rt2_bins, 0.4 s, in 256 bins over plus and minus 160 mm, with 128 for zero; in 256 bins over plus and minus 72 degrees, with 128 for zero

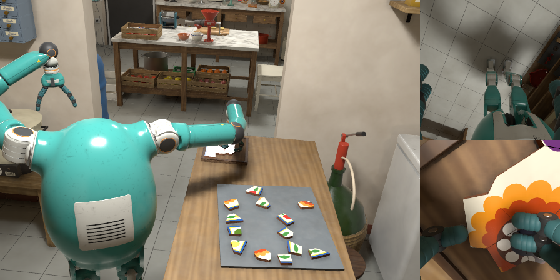R 350 -666 25, -2 0 -100, 78 62 -1, 41, tips 0 -30 130, 12 29 131, -12 28 130. L 420 128 314, 0 0 -100, 0 -100 0, 126, tips 0 75 145, 12 -74 147, -12 -74 147. Base. Camera -1276 41 993, 83 -30 -46, -32 -95 4

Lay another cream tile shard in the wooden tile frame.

0 128 128 129 128 128 128 163 128 128 128 128 129 128 128 129 128 128 128 128 128 128 128 0 128 128 128 128 128 128 128 128 128 128 128 128
